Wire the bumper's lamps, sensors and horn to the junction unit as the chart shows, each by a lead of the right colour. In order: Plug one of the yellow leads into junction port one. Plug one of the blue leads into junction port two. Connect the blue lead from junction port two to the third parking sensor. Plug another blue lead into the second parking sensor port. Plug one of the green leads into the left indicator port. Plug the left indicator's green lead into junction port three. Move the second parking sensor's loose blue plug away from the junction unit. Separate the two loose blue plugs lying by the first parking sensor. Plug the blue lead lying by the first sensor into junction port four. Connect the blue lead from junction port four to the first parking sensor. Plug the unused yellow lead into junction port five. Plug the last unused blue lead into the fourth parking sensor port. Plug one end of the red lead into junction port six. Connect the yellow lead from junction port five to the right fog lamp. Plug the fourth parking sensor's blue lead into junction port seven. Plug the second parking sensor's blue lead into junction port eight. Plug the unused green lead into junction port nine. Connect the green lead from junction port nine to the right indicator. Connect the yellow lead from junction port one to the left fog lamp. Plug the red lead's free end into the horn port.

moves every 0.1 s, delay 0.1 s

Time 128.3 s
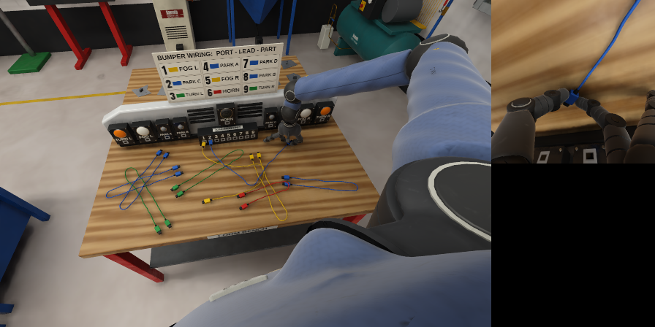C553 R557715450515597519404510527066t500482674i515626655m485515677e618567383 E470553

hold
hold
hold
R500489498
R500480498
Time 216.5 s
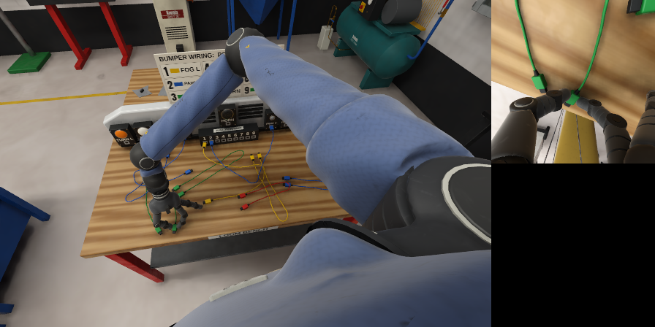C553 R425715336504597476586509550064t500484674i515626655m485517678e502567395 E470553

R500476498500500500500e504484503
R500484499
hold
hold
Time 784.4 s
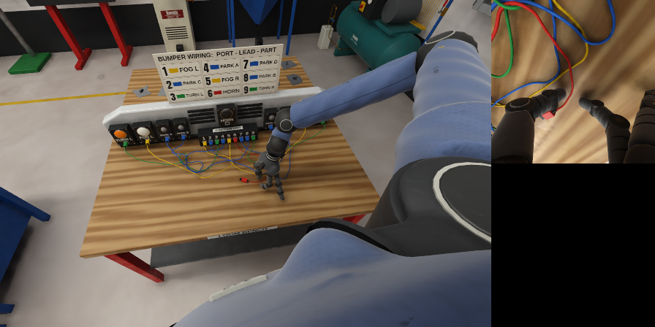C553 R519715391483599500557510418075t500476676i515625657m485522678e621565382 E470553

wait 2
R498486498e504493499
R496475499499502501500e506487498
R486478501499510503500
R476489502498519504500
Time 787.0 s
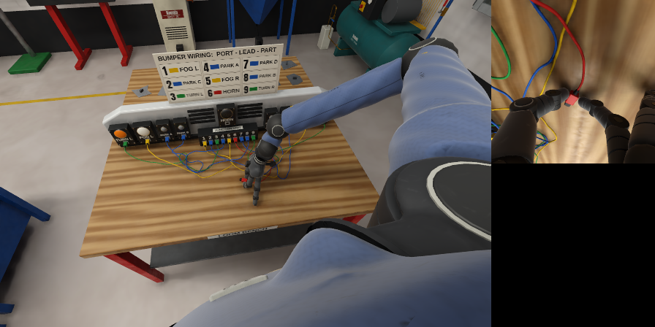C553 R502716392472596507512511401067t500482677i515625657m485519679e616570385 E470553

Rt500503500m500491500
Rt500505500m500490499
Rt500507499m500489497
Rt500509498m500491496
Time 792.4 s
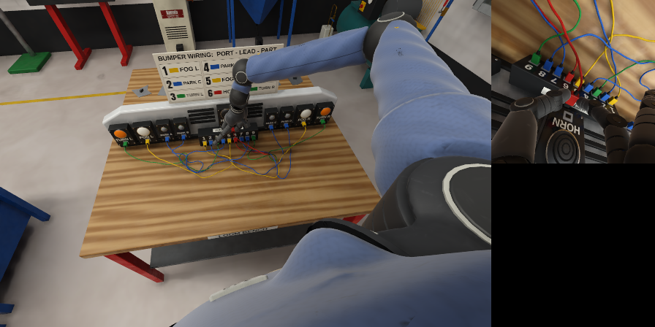C553 R485689446488596526421506440064t500484675i515625657m485517678e592560397 E470553

hold
hold
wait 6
R498498499
R493497502499501500500
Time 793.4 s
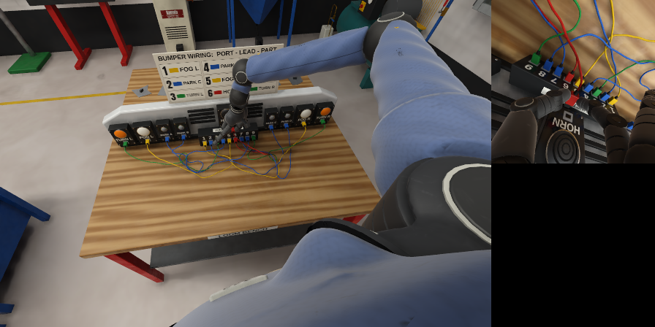C553 R485689446488596526421506440064t500484675i515625657m485517678e592560397 E470553

R488497505498502499500
R486497507498502499500
R486497508498502499500
R490497507499501499500
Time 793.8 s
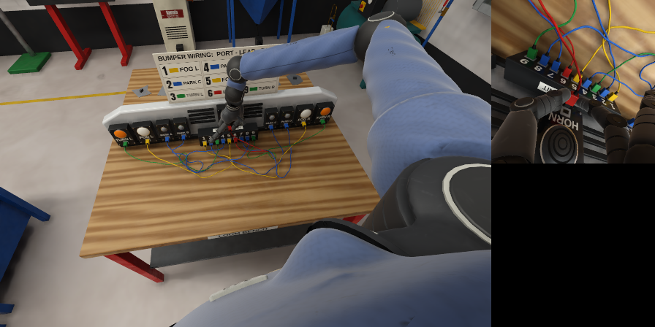C553 R481688449489597523419505441064t500484675i515625657m485517678e586560398 E470553

R495497507
R499498504
hold
hold
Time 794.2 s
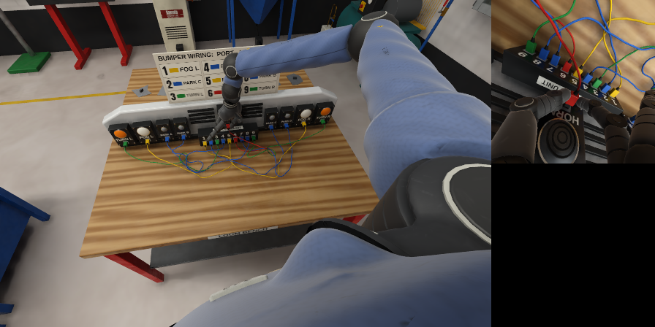C553 R479688452490597523419505442064t500484675i515625657m485517678e583561399 E470553

hold
R498498504500501500500
R497498510
R497498507
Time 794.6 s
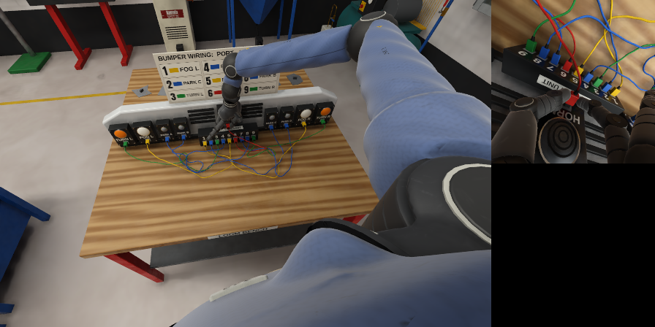C553 R478688453490597523419505442064t500484675i515625657m485517677e582561400 E470553

R499498503
hold
hold
hold
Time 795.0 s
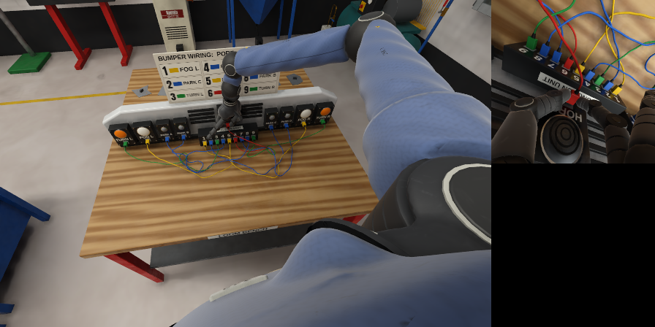C553 R478688455490597522418505442064t500485675i515625657m485517677e581561400 E470553

hold
hold
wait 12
Rt500491500m500505500
Rt500488500m500509500
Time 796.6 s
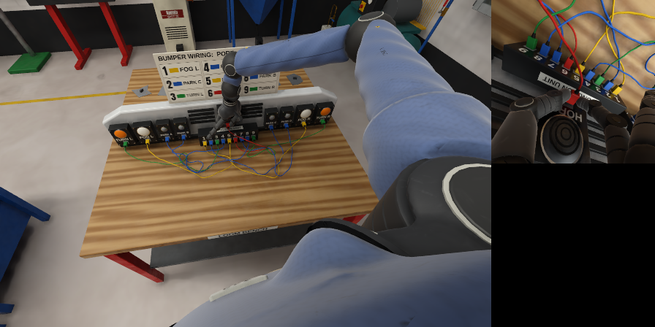C553 R478688455490597522418505442064t500485675i515625657m485517677e581561400 E470553

Rt500490498m500509499
Rt500492500m500505500
Rt500498502m500499501
R500498498t500501503m500496501
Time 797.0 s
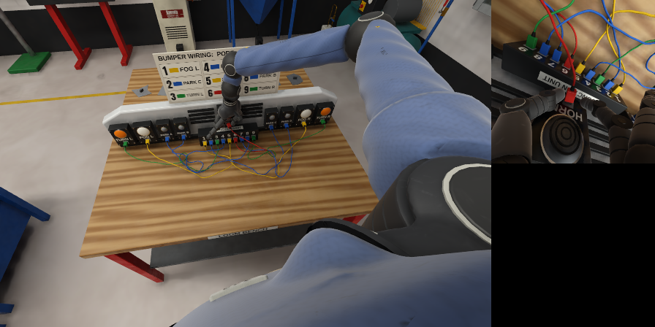C553 R478688455490597523418505442079t500473674i515625657m485525677e581561400 E470553

hold
hold
hold
hold
hold
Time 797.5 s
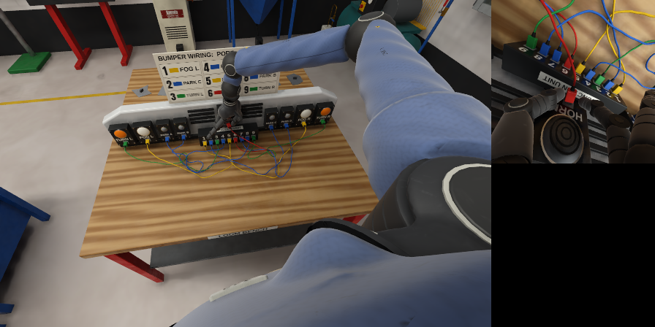C553 R478688455490597523418505442076t500474677i515625657m485521678e581561400 E470553

R500495494
R501493490
R501495489500498498500
R501500489500495497500
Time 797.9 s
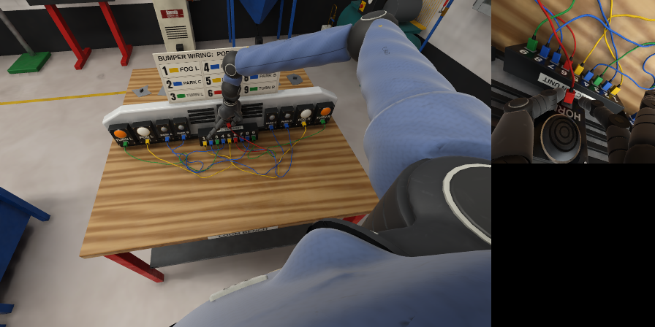C553 R479687452490597523419505442076t500474677i515625657m485521678e582560399 E470553

R500503491500493496500
R501504494500492496500
R500503495501491496500e492499502
R501503495501491496500e492499502
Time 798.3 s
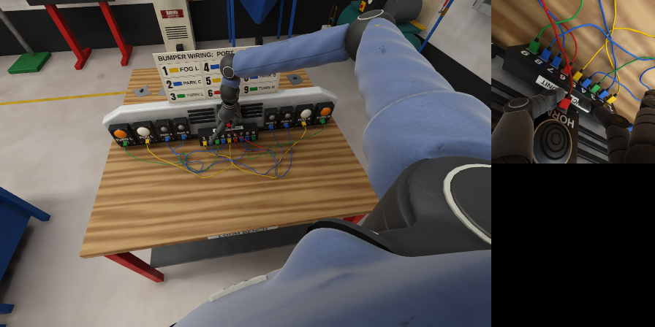C553 R479689450493597522426510434076t500474677i515625657m485521678e580560400 E470553

R500503495501492496500e492499502
R500502496501493496500t500501500
R500500497t500501500
Rt500499500
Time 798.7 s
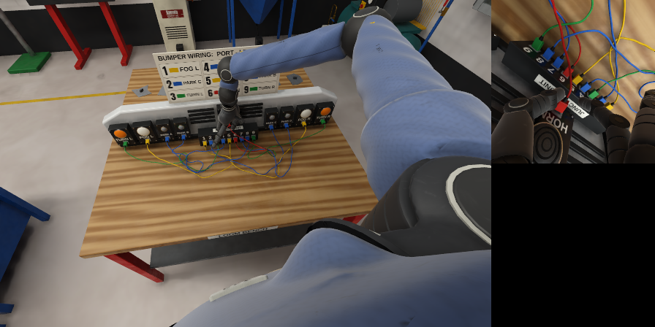C553 R479690448496597523435514426076t500474677i515625657m485521678e578559401 E470553

Rt500499500
hold
hold
R501498499500499500500
R503499499
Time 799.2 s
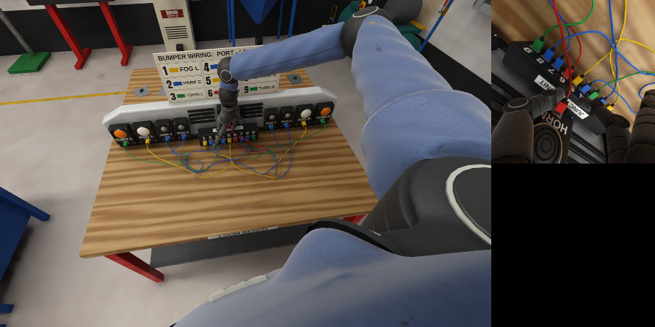C553 R480690448496597523435515426077t500474677i515625657m485521678e577559401 E470553

R503499498
hold
hold
hold
Rt500512501m500492501
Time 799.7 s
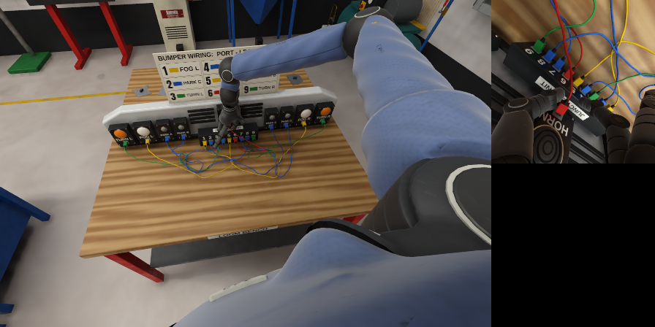C553 R481691448496597523435514425077t500474677i515625657m485521678e578559400 E470553

hold
Rt500512500m500491500
hold
Rt500508498
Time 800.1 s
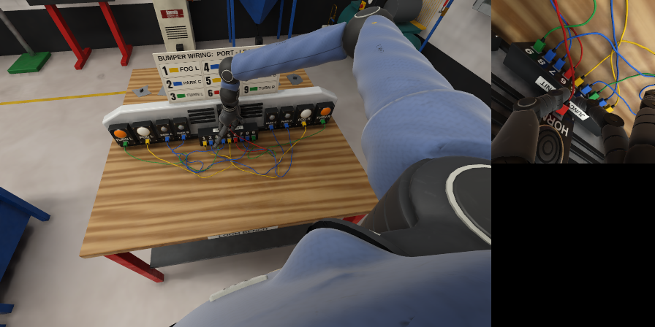C553 R481691448496597523435514425062t500484678i515625657m485513679e579559400 E470553

Rt500505499
Rt500502499m500499500
hold
hold
